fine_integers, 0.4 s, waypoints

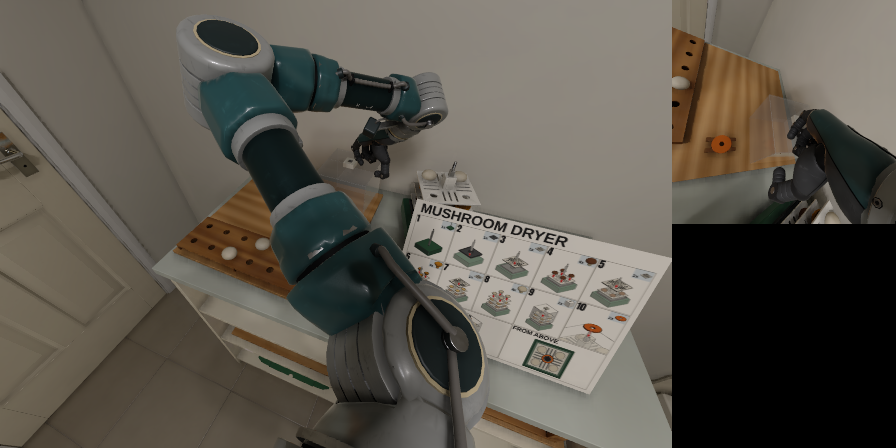R 213 -621 244, 0 0 -100, 84 -55 0, 29, tips 16 16 107, 16 78 107, 6 43 74, -10 40 66, -22 39 60. Base. Head -68 45. Camera 83 -81 612, 26 -65 -71, -93 -37 0
21279,-62086,24376,27621,14915,-28,2921,1584,1634,10676,1592,7774,10748,608,4336,7430,-957,4022,6607,-2153,3898,5984,0,0,0,-11865,7846

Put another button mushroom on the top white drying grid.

32992,-54381,17851,25407,18487,-10,2983,1524,1662,10671,1560,7823,10737,611,4334,7367,-959,4031,6579,-2061,3921,6006,4,3,1,-11862,7846
